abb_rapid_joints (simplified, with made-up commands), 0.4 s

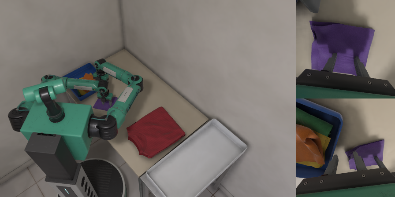R joints 82 18 -94 74 -80 88 70, 616 -43 68, -28 7 -96, -24 -97 0, 44. L joints 73 4 -94 90 -107 85 -103, 498 -108 15, 0 0 -100, -17 -99 0, 50. Torso joints 640. Base. Camera -599 -552 1543, 61 7 -79, 11 -99 0
T_ROB_R: MoveAbsJ [81.8,17.6,-93.5,73.9,-80.3,87.8,69.7], v10, fine, tool0;
T_ROB_R: g_MoveTo 43.8;
T_ROB_L: MoveAbsJ [73.0,4.2,-93.6,89.5,-107.1,85.1,-103.3], v10, fine, tool0;
T_ROB_L: g_MoveTo 50.1;
Set_torso [640.1];
Set_base [0.0,0.0,0.0];

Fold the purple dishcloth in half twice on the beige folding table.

T_ROB_R: MoveAbsJ [81.7,17.8,-93.5,74.1,-80.4,87.7,69.7], v10, fine, tool0;
T_ROB_L: MoveAbsJ [73.9,4.5,-92.9,90.5,-106.3,85.9,-102.8], v30, fine, tool0;
